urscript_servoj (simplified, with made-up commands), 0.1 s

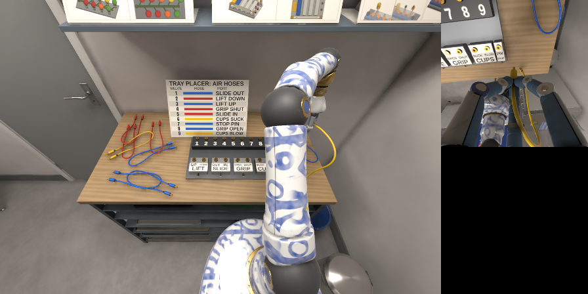R joints -11 44 -55 70 27 92 86, 517 -177 238, -22 0 -97, -57 -81 14, 4, tips 0 -12 147, 9 4 147, -8 4 147. Torso joints 592. Base. Head 0 50. Camera 17 151 732, 64 0 -77, 0 -100 0
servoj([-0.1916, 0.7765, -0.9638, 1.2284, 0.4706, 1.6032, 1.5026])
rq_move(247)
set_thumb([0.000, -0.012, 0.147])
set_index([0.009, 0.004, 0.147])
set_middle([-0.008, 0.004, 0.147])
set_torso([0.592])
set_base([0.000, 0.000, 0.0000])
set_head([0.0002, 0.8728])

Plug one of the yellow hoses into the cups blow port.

servoj([-0.2902, 0.6830, -0.9596, 1.3432, 0.3713, 1.5415, 1.3455])
rq_move(255)
set_thumb([0.000, -0.005, 0.144])
set_index([0.006, 0.000, 0.145])
set_middle([-0.003, -0.003, 0.143])
